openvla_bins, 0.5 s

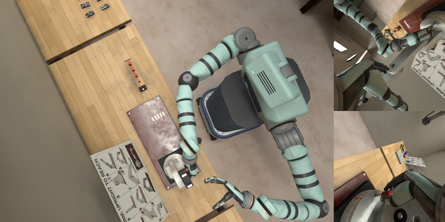R 97 276 1111, -30 29 91, 47 87 -13, 11, tips 13 26 105, 18 50 105, 3 50 106. L 167 317 895, -96 28 -4, 29 95 -13, 81, tips 13 11 103, 18 -89 104, 3 -89 105. Base. Camera 2055, 0 -14 -99

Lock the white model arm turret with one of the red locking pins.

127 128 133 128 128 128 25 128 128 128 128 128 128 128 128 128 128 128 128 128 128 128 255 128 128 128 128 128 128 128 128 128 128 128 128
